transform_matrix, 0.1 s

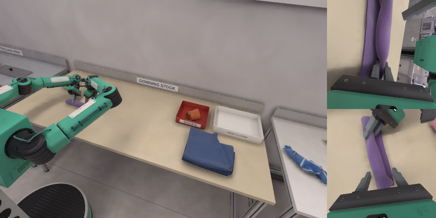R 671 -40 70, 1 36 -93, 100 -3 0, 64. L 648 101 25, -76 -33 -57, -61 2 80, 11. Base. Camera -236 -860 901, 76 18 -62, 29 -96 7
right matrix: 0.029 1.000 0.008 0.671 0.933 -0.030 0.358 -0.040 0.358 -0.003 -0.934 0.070; gripper: 0.064
left matrix: 0.247 -0.606 -0.756 0.648 -0.944 0.025 -0.328 0.101 0.217 0.795 -0.566 0.025; gripper: 0.011
base: 0.000 0.000 0.000

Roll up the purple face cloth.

right matrix: -0.006 0.995 0.097 0.659 0.932 -0.030 0.361 -0.040 0.362 0.092 -0.927 0.068; gripper: 0.065
left matrix: 0.247 -0.603 -0.758 0.648 -0.944 0.024 -0.328 0.101 0.216 0.797 -0.564 0.025; gripper: 0.008
